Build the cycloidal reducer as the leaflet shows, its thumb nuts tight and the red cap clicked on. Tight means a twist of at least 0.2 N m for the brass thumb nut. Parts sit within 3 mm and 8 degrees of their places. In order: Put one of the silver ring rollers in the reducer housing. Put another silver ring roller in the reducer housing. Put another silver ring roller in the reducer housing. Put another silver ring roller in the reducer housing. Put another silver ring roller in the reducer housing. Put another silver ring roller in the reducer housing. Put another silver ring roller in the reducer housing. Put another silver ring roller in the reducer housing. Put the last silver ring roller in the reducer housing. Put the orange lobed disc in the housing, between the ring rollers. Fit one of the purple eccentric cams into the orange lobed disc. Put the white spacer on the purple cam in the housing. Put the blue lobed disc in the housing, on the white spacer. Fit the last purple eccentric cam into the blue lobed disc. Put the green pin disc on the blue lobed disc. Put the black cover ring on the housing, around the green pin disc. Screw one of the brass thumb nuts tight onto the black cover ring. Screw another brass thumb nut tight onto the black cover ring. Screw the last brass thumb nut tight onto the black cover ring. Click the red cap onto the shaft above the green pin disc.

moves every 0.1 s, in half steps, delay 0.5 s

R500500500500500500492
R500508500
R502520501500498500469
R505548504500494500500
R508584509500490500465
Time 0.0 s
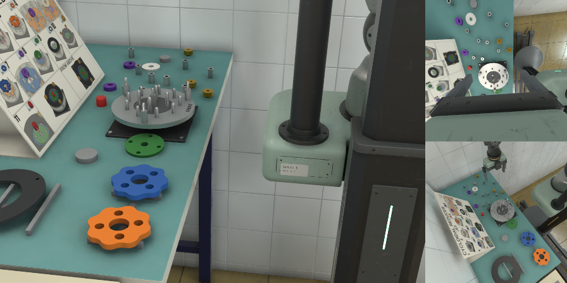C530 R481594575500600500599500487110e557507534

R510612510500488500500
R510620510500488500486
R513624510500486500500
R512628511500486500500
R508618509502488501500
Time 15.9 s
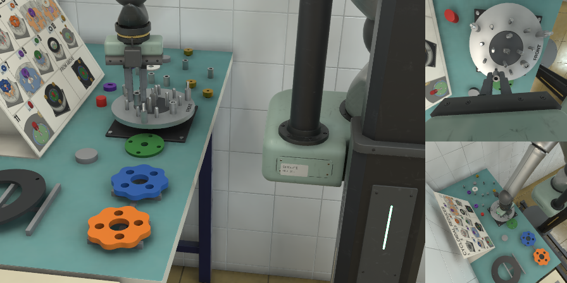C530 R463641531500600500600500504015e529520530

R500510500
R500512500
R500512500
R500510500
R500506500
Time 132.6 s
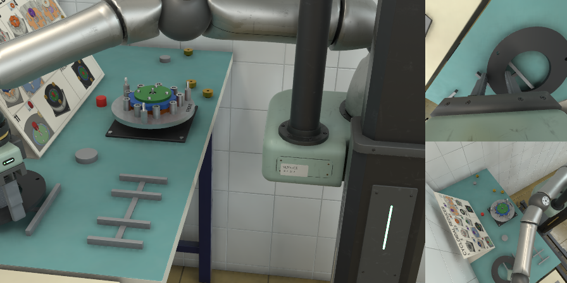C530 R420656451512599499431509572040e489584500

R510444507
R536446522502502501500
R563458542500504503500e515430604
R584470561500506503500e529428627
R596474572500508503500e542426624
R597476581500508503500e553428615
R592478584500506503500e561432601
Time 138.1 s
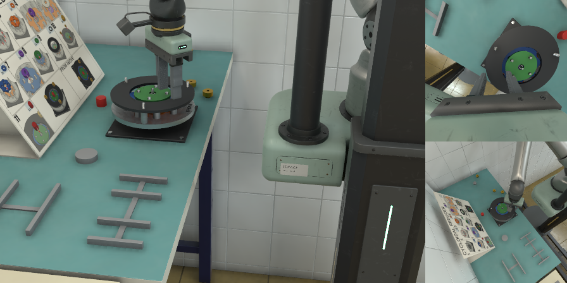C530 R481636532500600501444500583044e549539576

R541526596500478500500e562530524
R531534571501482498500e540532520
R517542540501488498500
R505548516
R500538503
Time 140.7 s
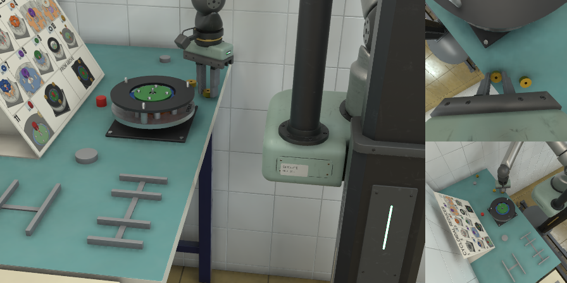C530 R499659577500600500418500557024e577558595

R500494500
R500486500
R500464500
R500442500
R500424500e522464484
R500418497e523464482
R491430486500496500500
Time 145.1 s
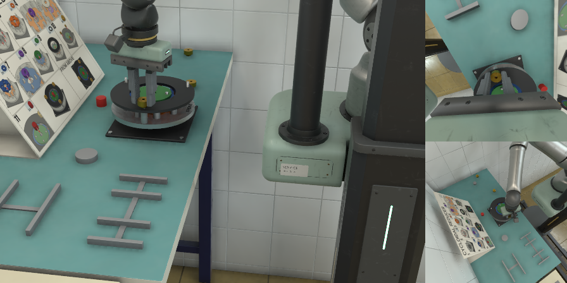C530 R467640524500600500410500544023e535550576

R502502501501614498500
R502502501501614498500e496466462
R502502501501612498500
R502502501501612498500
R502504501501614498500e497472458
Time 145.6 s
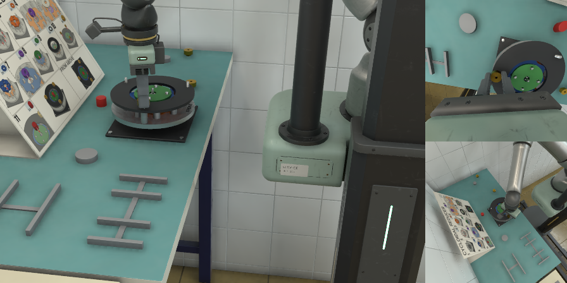C530 R467640524500600500494500600023e535540568

R502504501501614498500
R502504501501612498500
R502504501501612498500e494478458
R502504501501612498500
R502504501501612498500
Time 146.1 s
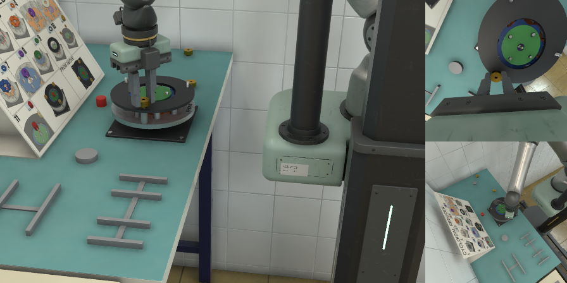C530 R467640524500600499585500552023e534530557

R502504501501612498500
R502504501500610497500e489478429
R502504501500592497500e486478422
R502504501501572498511e488484426
R502504501501546498500e489492442
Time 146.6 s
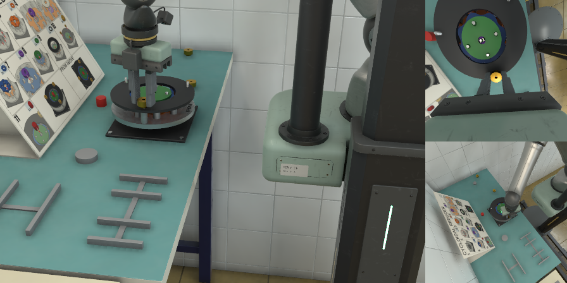C530 R467640524500600500587500450023e534523545

R498500499501518498500
R500498500501484498500e498498486
R500500500500452500500
R500500500500424500500
R502500501500402500500
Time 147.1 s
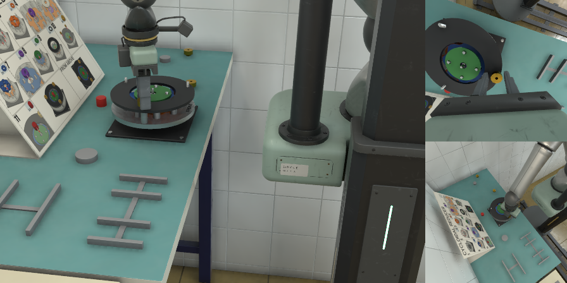C530 R468640524500600499519499402034e531518528

R500500500499392502500
R498500499499390502500
R500500500500390500500
R500500500500390500500
R500500500498390499500
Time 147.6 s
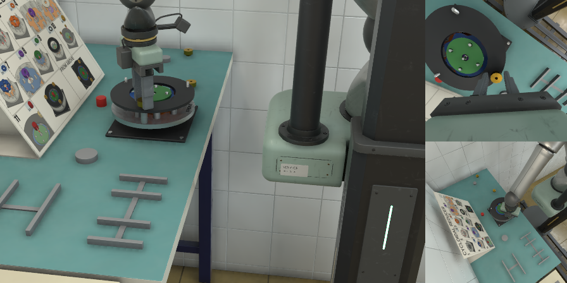C530 R468640524501600500555499417034e531517525

R500500500498390499500
R500502500499390502500
R500502500499390502500e504518545
R500500500500392500500
R499500502500392500500
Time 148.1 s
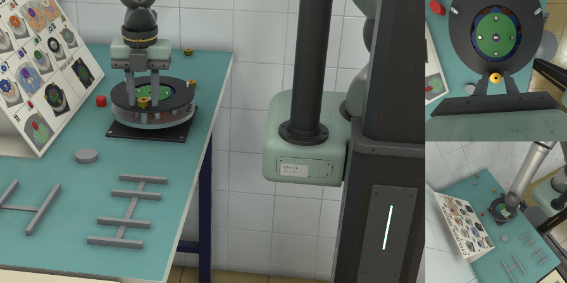C530 R468640524501600500600499507034e532519534

R501500498498390499500
R500500500498390499500
R500500500500390500500e502530547
R500500500500390500500
R500502500500390500500
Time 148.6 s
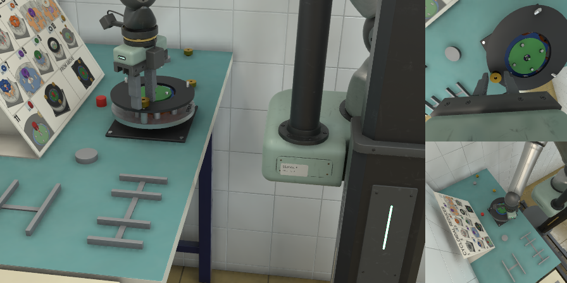C530 R468640524500600500544500590034e533523545

R500502500499390502500
R500500500497390500500
R500500500500390500500e502538541
R500500500500390500500
R500500500500390500500
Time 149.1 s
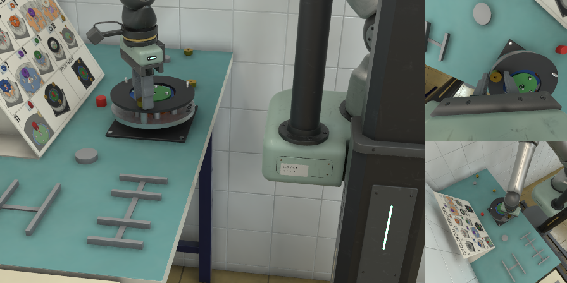C530 R468640524501600500444500583034e534530557

R500500500500390500500
R500502500500390500500e502540531
R500502500499400502500
R500500500497418500466
R501500498500446500500
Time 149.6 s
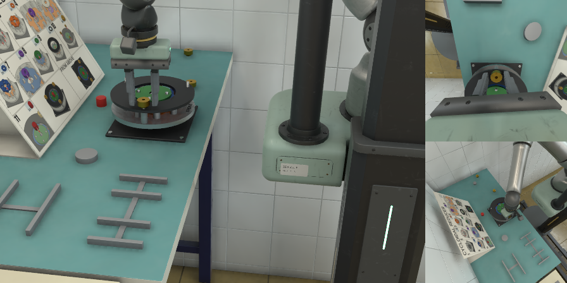C530 R468640524501600500400501492034e535540568

R502500501501476498500
hold
hold
hold
R502500501500532500500e501492496
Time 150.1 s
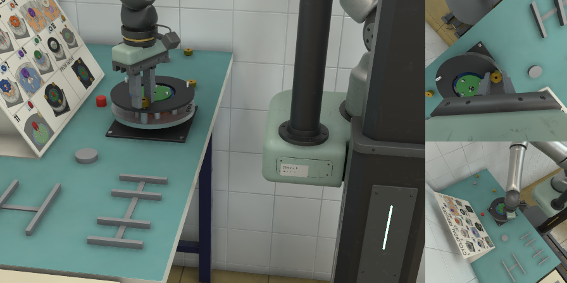C530 R467640524500600499444500417024e535549575

R503500502502566501500
R503500502502588501500e503468480
R503500502501604498500
R502500501501610498500
R502500501501612498500e498464469
R502500501501612498500
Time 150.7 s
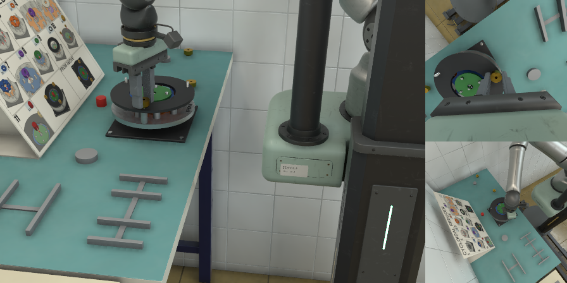C530 R467640524500600499441500419024e535549575

R502500501500612500500
R502500501500612500500e500466463
R502500501501610498500
R502500501501610498500
R502500501501610498500
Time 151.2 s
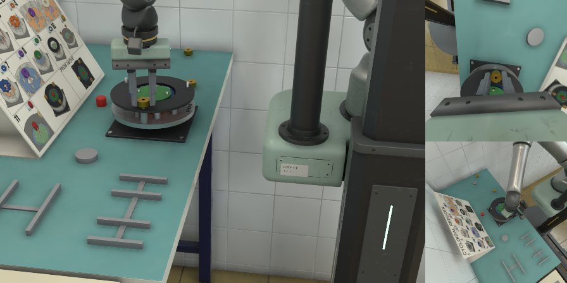C530 R467640524500600500400500501024e535540568

R502500501500610500500e497472460
R502500501500612500500
R502500501501610498500
R502500501501610498500
R502500501500610500500e497482460
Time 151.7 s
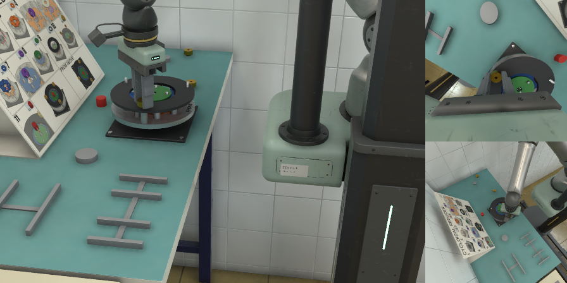C530 R468640524500600500451500587024e534530557

R502500501500610500500
R502500501501610498500
R503500502501610498500
R503500502500612500500
R503500502501610498500e495490466
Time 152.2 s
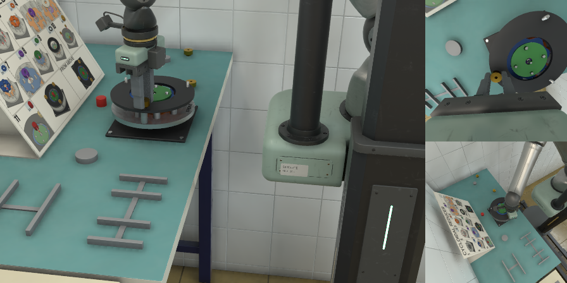C530 R468640524500600500551500586024e533523545

R503500502501610498500
R503500502501610498500
R503500502501610498500
R502500501500608500500
R502500501501594498500e494494455
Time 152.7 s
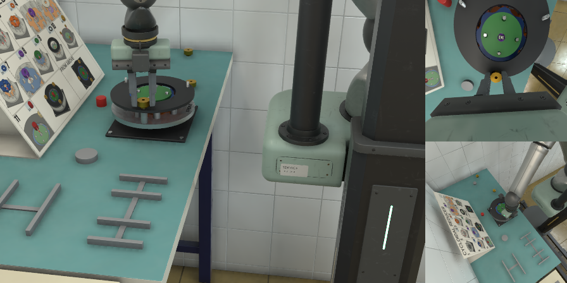C530 R467640524500600499600500498024e532519534

R502500501501574498511e493496450
R502500501500542500500
R500500500500514500500
hold
R498500499503494500500
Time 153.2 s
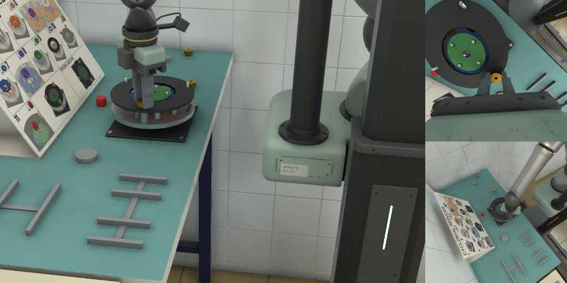C530 R468640524500600500549500413023e531517525

R500500500502468501500e498500489
R500500500500438500500
R500500500498412499500
R499500502500394500500
R500500500500388500500
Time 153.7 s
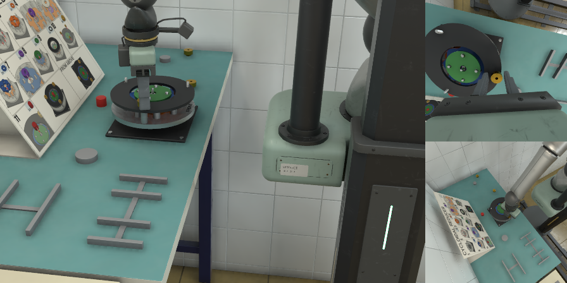C530 R468640524500600500515500401034e530516518

R501500498500386500500
R500500500500388500500
R500500500498388499500
R500500500498386499500
R499500502500386500500
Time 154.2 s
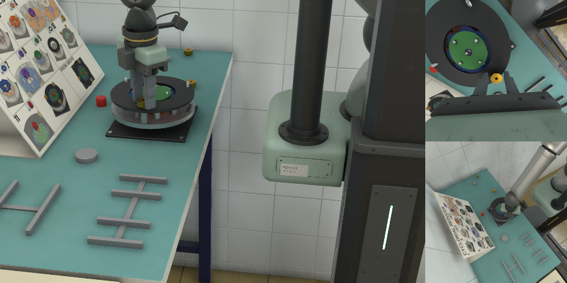C530 R468640524500600500571500430034e531517521

R500500500500388500500
R500500500500388500500
R500500500500386500500e505514546
R501502498500386500500
R500502500500388500500
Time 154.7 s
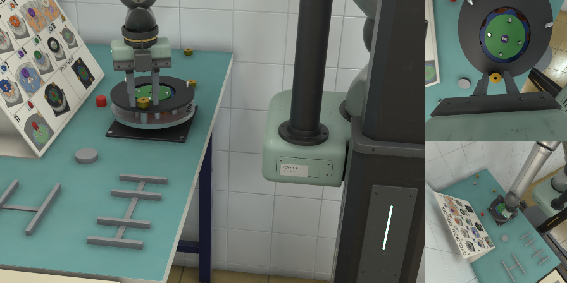C530 R468640524500600500596500530034e532518531

R500500500500388500500
R500500500500388500500
R500500500500388500500
R500500500500386500500
R499500502500386500500
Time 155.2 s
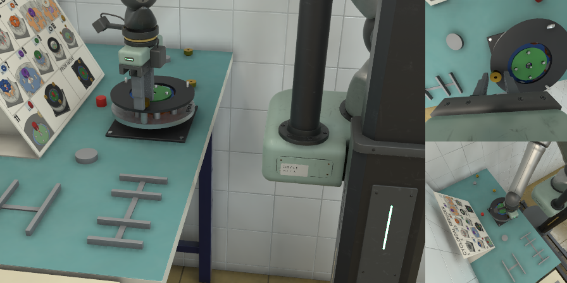C530 R468640524500600500518500598034e533522542

R500500500501388498500e501536548
R500500500501388498500
R502502501500386500500
R500502500500386500500
R500500500500388500500
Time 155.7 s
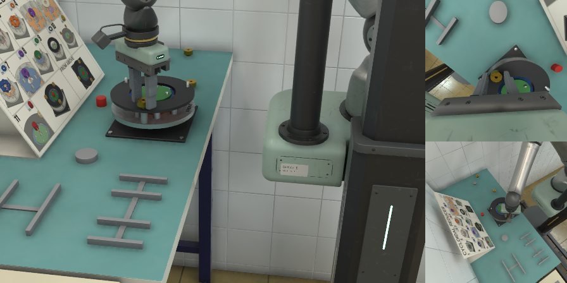C530 R468640524500600500422500563034e534527553

R500500500498390499500
R501500498498404499500
R500502500500424500466e501530526
R500500500500456500500
R500500503500486500500
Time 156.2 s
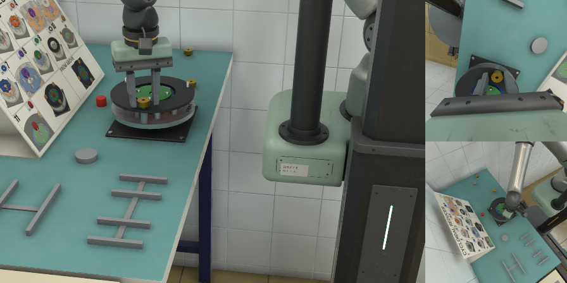C530 R468640524500600501408500461034e535537565

R500500503
hold
hold
R500500503500532500500
R499500504500566500500
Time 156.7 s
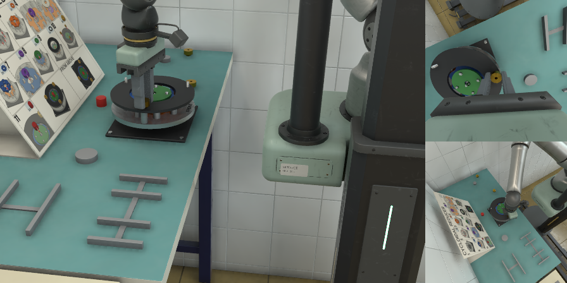C530 R468640524500600500463500407023e535545572

R499500504500592500500
R499500504500608500500e500464467
R499500504501616498500
R501500506501616498500
R501500506503616500500e500464460
R501500506503618500500
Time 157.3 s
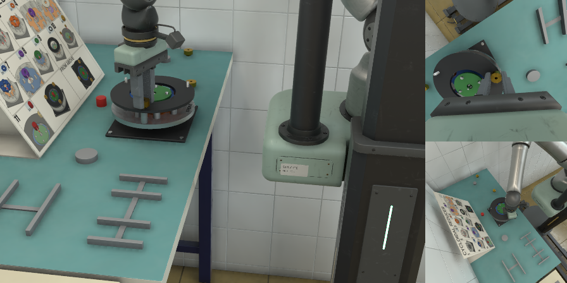C530 R468640524500600500443500418023e535542570

R501500506501618498500
R501500506501616498500
R502500504501616498500
R504500505501618498500
R504500505501618498500e497478458
